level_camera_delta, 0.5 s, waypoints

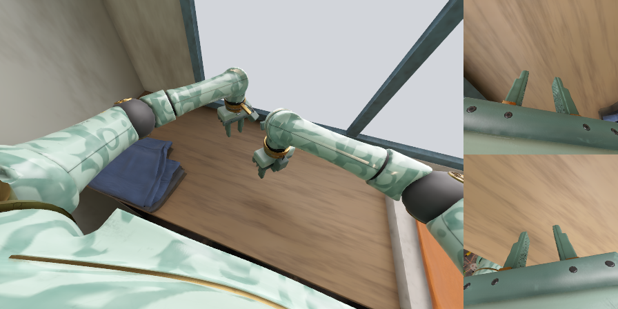R 118 498 282, 0 100 0, 88 0 48, 40. L 9 497 461, 0 100 0, -88 0 -48, 40. Base. Head 20 55. Camera 1396, 0 82 57, 100 0 0

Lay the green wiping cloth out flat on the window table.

R499500501500500500500 L499501501500500500500 B532627572
